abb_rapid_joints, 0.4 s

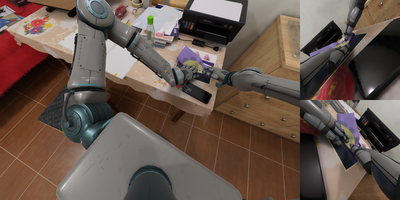R joints 127 27 33 100 -69 -17 25, 589 -73 745, 3 2 -100, 79 61 3, 26, tips 55 104 75, 27 140 92, 4 149 98, -18 143 92, -40 120 81. L joints 119 34 42 121 -134 -56 123, 538 58 722, 22 -4 -97, -95 20 -22, 28, tips 57 -103 74, 27 -141 92, 4 -152 94, -18 -142 92, -40 -120 81. Torso joints 632. Camera 97 33 1266, 35 23 -91, 55 -84 0
T_ROB_R: MoveAbsJ [127.1,27.5,32.6,100.1,-68.6,-16.7,24.7], vmax, fine, tool0;
T_ROB_R: g_MoveTo 26.1;
T_ROB_R: Set_thumb [55.4,103.7,74.5];
T_ROB_R: Set_index [27.4,140.3,91.5];
T_ROB_R: Set_middle [3.8,149.4,97.5];
T_ROB_R: Set_ring [-17.6,142.6,91.5];
T_ROB_R: Set_little [-39.7,120.0,81.4];
T_ROB_L: MoveAbsJ [118.6,34.2,42.4,121.1,-133.7,-56.3,122.6], vmax, fine, tool0;
T_ROB_L: g_MoveTo 27.8;
T_ROB_L: Set_thumb [57.3,-103.3,74.3];
T_ROB_L: Set_index [26.7,-140.5,91.8];
T_ROB_L: Set_middle [4.1,-151.7,94.3];
T_ROB_L: Set_ring [-17.7,-141.7,92.4];
T_ROB_L: Set_little [-39.8,-119.6,81.2];
Set_torso [632.0];

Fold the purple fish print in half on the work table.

T_ROB_R: MoveAbsJ [126.0,27.7,33.8,99.4,-66.8,-19.2,23.3], vmax, fine, tool0;
T_ROB_R: g_MoveTo 22.1;
T_ROB_R: Set_thumb [55.1,103.9,74.5];
T_ROB_R: Set_index [28.4,138.5,94.0];
T_ROB_R: Set_middle [7.7,143.3,103.5];
T_ROB_R: Set_ring [-17.5,142.2,91.3];
T_ROB_R: Set_little [-39.4,120.0,80.7];
T_ROB_L: MoveAbsJ [129.1,36.0,41.1,124.2,-120.3,-52.3,112.9], vmax, fine, tool0;
T_ROB_L: g_MoveTo 18.0;
T_ROB_L: Set_thumb [54.8,-104.1,74.4];
T_ROB_L: Set_index [27.0,-136.8,95.9];
T_ROB_L: Set_middle [6.0,-139.4,107.5];
T_ROB_L: Set_ring [-17.5,-138.3,96.2];
T_ROB_L: Set_little [-39.4,-119.9,81.2];
